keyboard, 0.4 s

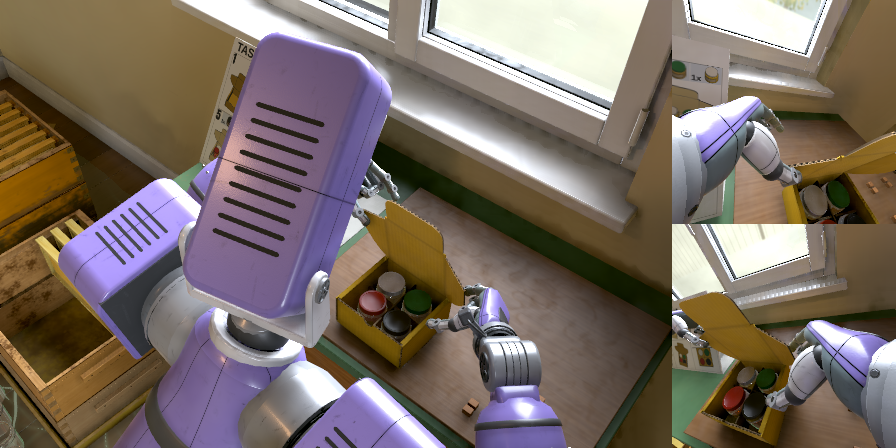R 189 926 698, -57 64 51, 67 0 75, 47, tips 15 5 124, 15 89 126, 7 43 74, -10 40 66. L 81 899 910, 57 64 -51, -66 0 -75, 47, tips 15 -4 125, 15 -88 126, 6 -43 74, -10 -40 66. Base. Camera 1071, 0 72 69, 100 0 0

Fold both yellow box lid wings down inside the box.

R> a17 f2 s4 x2 L> x1 thumb 0 0 -1
